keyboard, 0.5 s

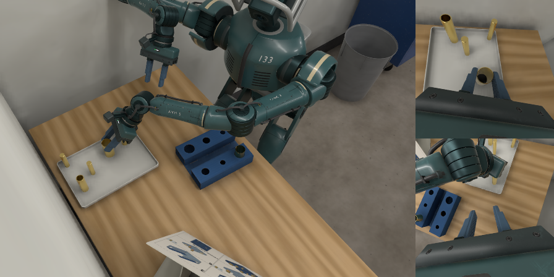R -137 895 856, -20 86 -46, -92 -1 39, 38. L -291 1035 698, -62 75 -24, -36 0 93, 33. Base. Camera 1099, 3 82 58, 100 -4 0

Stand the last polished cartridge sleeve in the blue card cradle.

R> a26 f7 s7 k1 e1 L> d3 r19 s1 q1 x8
